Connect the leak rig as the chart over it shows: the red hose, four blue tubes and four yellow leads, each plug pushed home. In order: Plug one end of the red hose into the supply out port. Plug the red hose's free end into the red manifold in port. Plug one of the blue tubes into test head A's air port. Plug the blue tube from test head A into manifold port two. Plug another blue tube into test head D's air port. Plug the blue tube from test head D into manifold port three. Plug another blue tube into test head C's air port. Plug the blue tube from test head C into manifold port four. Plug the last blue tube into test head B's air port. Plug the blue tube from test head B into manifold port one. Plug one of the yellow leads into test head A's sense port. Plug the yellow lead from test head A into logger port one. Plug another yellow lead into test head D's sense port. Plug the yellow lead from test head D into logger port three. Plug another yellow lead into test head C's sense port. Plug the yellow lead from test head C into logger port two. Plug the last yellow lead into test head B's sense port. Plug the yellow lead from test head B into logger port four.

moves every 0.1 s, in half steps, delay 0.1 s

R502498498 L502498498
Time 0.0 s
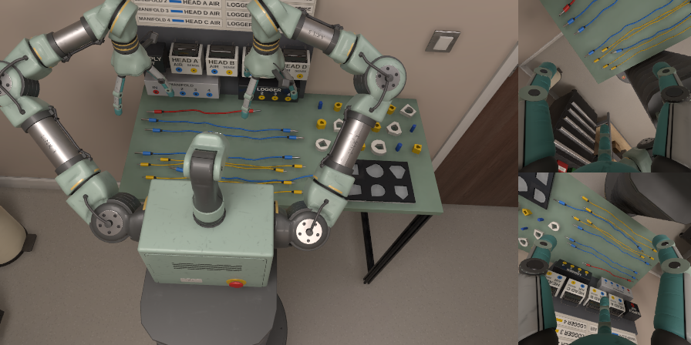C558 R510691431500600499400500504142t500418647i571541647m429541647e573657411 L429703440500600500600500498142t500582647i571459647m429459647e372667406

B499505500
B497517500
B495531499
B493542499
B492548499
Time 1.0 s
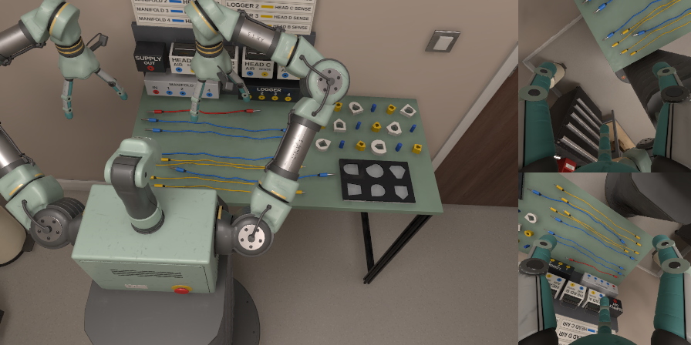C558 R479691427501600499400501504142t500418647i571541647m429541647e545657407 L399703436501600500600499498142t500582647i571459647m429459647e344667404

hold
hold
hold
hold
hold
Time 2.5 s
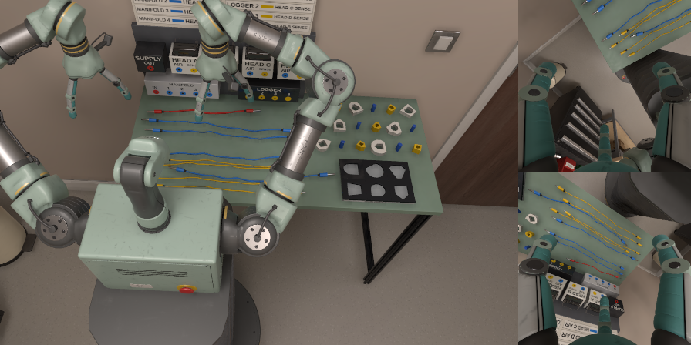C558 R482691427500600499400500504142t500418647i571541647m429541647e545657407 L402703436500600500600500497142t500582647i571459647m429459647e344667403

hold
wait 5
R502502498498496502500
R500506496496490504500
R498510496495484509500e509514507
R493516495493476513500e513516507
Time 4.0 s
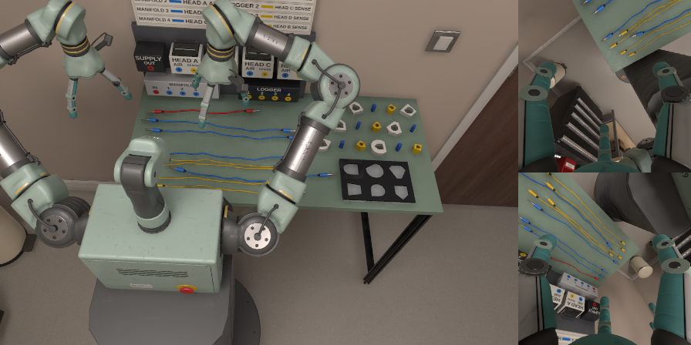C558 R480696426489599490402487483142t500418647i571541647m429541647e549663409 L402703436500600500600500497142t500582647i571459647m429459647e344667403

R470522479487452552500e535550510
R467518477488454558500e539554508
R463508478489456566500e539558508
R462500480490462574500e543562503
R460488484492470579500e544566501
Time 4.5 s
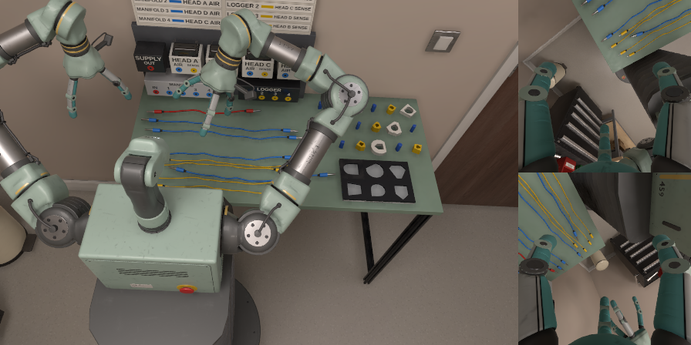C558 R472701422458586470429448452142t500418647i571541647m429541647e557673410 L402703436500600500600500497142t500582647i571459647m429459647e344667403

R463478492495480583500e546570497
R466468502497490587500e546570493
R474460517499502589500e545572489
R482456534501514586500e546570483
R494456553501528580500e546572479
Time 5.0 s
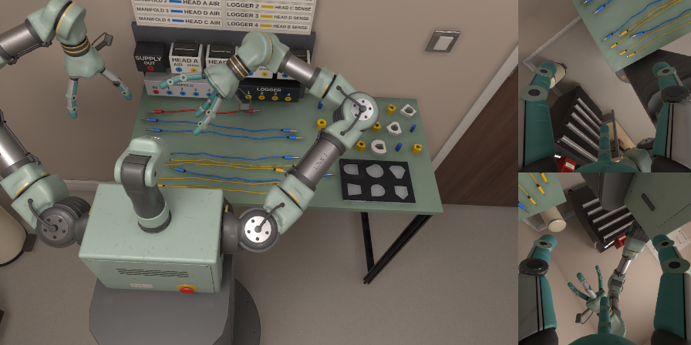C558 R463696421421546459480418446142t500418647i571541647m429541647e567687409 L402703436500600500600500497142t500582647i571459647m429459647e344667403

R508462572500540574500e544570475
R522472588499550564500e543570471
R535490603498560555500e541566467
R548510611495566543500e537560466
R559534614491570529500e534558464
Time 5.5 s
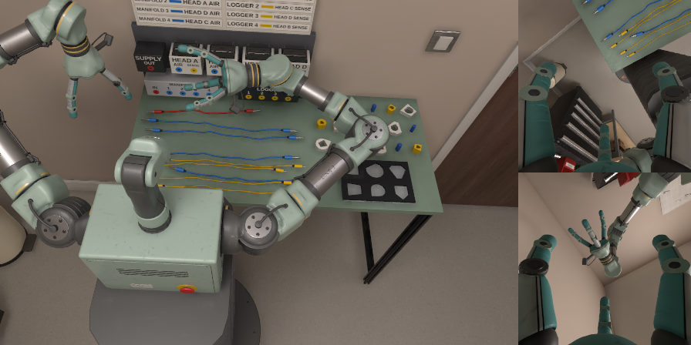C558 R464687438401496486510416446142t500418647i571541647m429541647e577702403 L402703436500600500600500497142t500582647i571459647m429459647e344667403

R570556613488570515500e534554460
R578578604484570504500e532550460
R582598594481566494500e530542459
R583614578476560486500e528534459
R583624559474554479500
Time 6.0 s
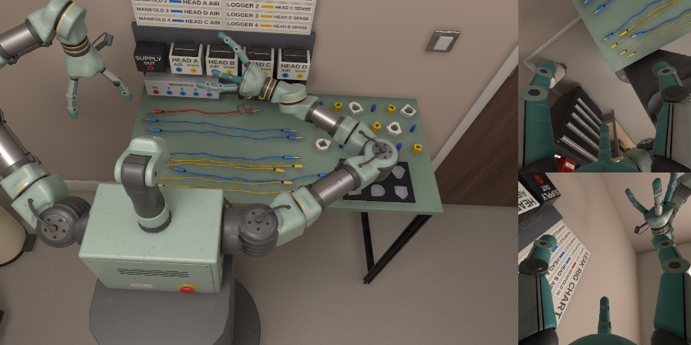C558 R479700464409486538493413452142t500418647i571541647m429541647e585713394 L402703436500600500600500497142t500582647i571459647m429459647e344667403

R581628540473546473500
R577628524473540471500e520522462
R569624509473532469500e516520466
R562616495473524471500e513518470
R553606486473518471500e511512475
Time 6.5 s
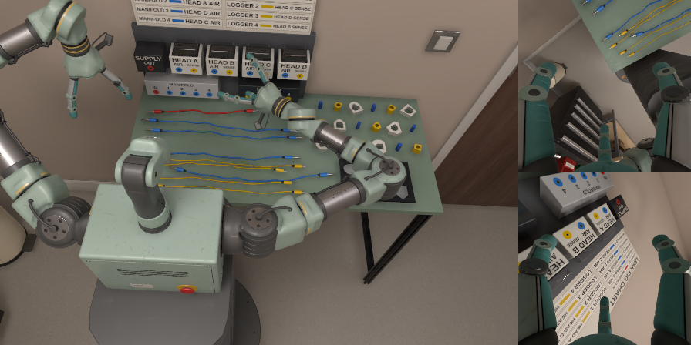C558 R498729474427512567464410477142t500418647i571541647m429541647e590719385 L402702436500600500600500497142t500582647i571459647m429459647e344667403

R546592479475514475500e510510477
R536576478480510478500e506508483
R530558479484506482500e505504487
R520542482489504487500
R513526487491502491500
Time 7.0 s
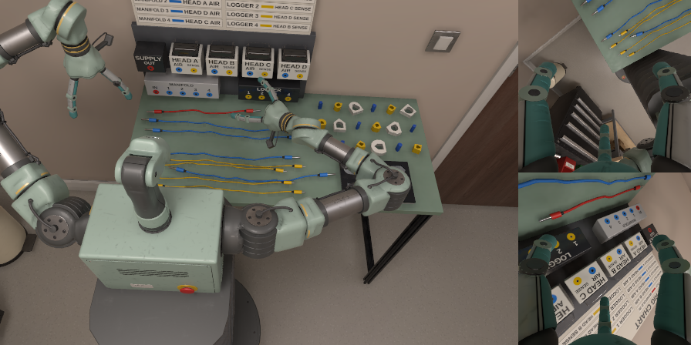C558 R508750470439537570446416497142t500418647i571541647m429541647e592721379 L402703436499600500600501497142t500582647i571459647m429459647e344667403

R505512491
hold
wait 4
R498496496
R496494496
hold
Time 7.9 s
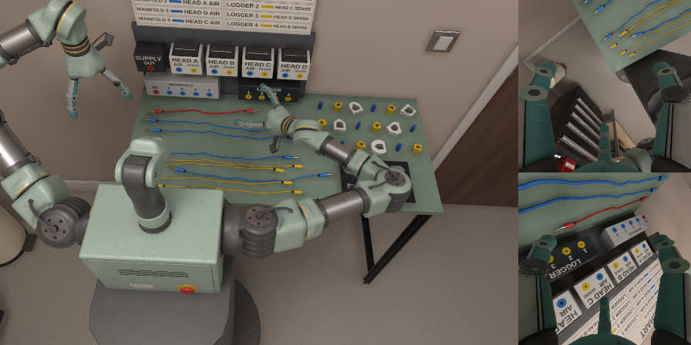C558 R510754469441542569443418501142t500418647i571541647m429541647e593721378 L402703436499600500600501497142t500582647i571459647m429459647e344667403

R498496496
hold
hold
R509498475493494495500t500507500i494497500m506497500 L516510498500484500500t500493500i494503500m506503500
R519500454485486490500t500512500i490494500m510494500 L530522499500468498500t500488500i489506500m511506500
R528498439478482486500t500511500i490494500m510494500 L542530499500456498500t500489500i490506500m510506500
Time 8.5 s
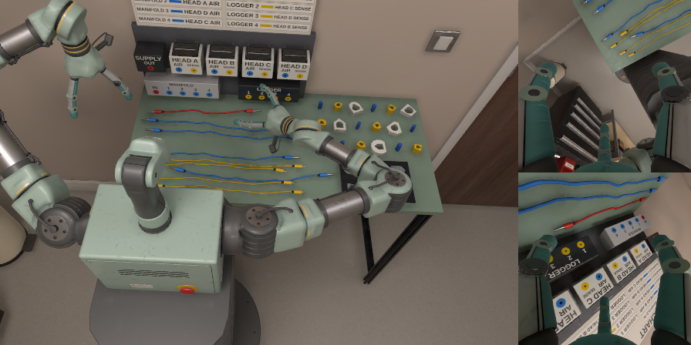C558 R510753468441542569443418501142t500418647i571541647m429541647e593720377 L402703436500600500600500498142t500582647i571459647m429459647e344667404

R527500435476480486500t500509499i491495499m509495499 L544530499502452498500t500491500i491506500m509506500
R525502431476478486500t500506500i491495500m509495500 L544530499502452498500t500494500i490506500m509506500
R525502429476478486500t500505500i490495500m510494500 L544530499502452498500t500495500i490506500m510506500
R525500429476478486500t500505500i490494500m510494500 L544530499500452498500t500495500i490505500m510505500
R525500433476478486500t500507500i490494500m510494500 L544528501500452498500t500493500i490505500m510505500
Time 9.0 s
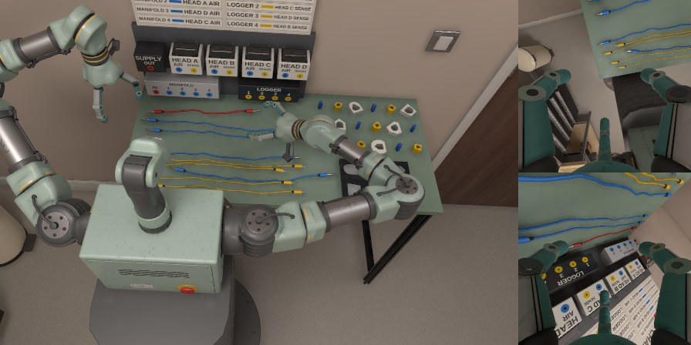C558 R516755454437559551434425505109t500435647i553531647m447531647e596714368 L412710437501600500594499534108t500565647i552470647m447470647e349672411

R527500435476478484500t500508500i490494500m510494500 L544530501500452498500t500492500i490506500m510505500
R527500435476478484500t500508500i490494500m510494500 L544528499502452498500t500492499i490506498m510506498
R527500435476478484500t500508500i490494500m510494500 L544528499502452498500t500492500i490506494m510506494
R527502433476478486500t500509500i496497500m504498500 L544528497502452498500t500491500i490506489m510506490
R527502433476478486500t500509500i495497500m505498500 L544530499500452498500t500491500i489506488m511506488
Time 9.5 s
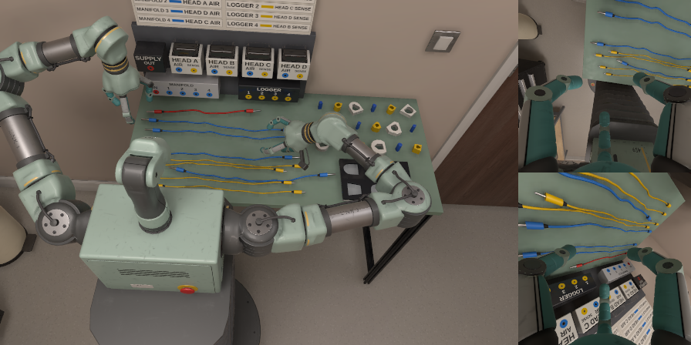C558 R523756439438573529425434506078t500447647i538522647m462522647e598712363 L422717438502600501576498565076t500553646i537479645m463478645e356676419

R525502435476480484500t500511500m504498500 L544532499500452498500t500488494i490506492m510506492
R525502435476480484500t500503500i494497499m505497499 L544532501500452498500t500488490i491505496m509506496
R522502439478480484500t500512497i482490494m518489494 L542530501502452498500t500488488i492505499m508505499
R515500456485486490500t500502500i499499500m501499500 L542528501502452498500t500489491m505503499
R506500477491492495500t500511498i491495498m509495498 L542526501502452498500t500491496i495503500m505503500
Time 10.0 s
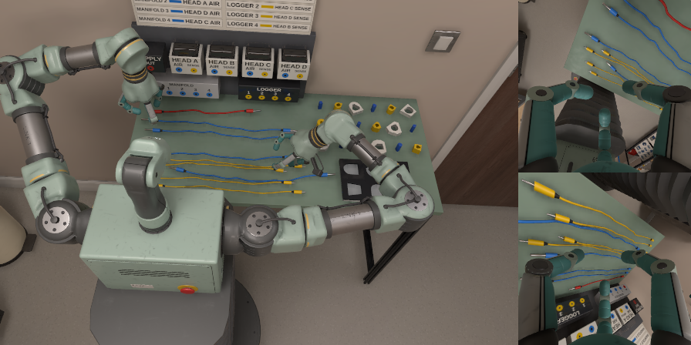C558 R529757424444583506417444504054t500460646i528516645m472516645e598711360 L433724438502600502548497588041t500535637i522487633m478488633e364682426

Rt500499501i509505502m491505502 L544528499500452496500t500494499i495503500m505503500
R498498498 L544528499502452496500t500495500m504502500
L544530499500452498500t500496500i498501500
Ri503502501m497502501 L544530499502452498500t500493500e547536525
L542530501500452498500
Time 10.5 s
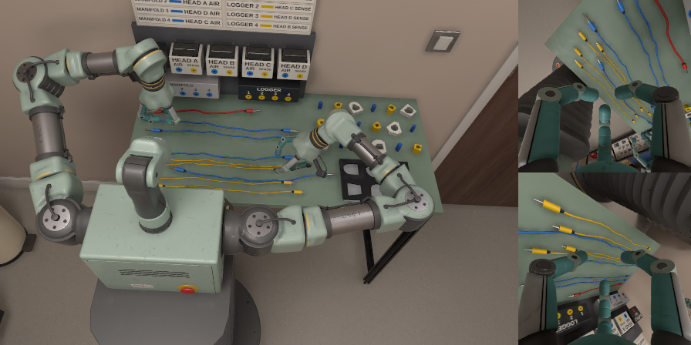C558 R530757422446584501416446504057t500463646i532518646m469518646e598711360 L442730439503600503513496599024t500524633i515491633m484491633e373688431

L543532505502452498500t500499499i498501499m502501499
L538534518500452498500t500498498i495503497m505503497
L536540532502452498500t500499500i501500500m499500500
L530544551502452498500i502499501m498499501
L527548563502452498500
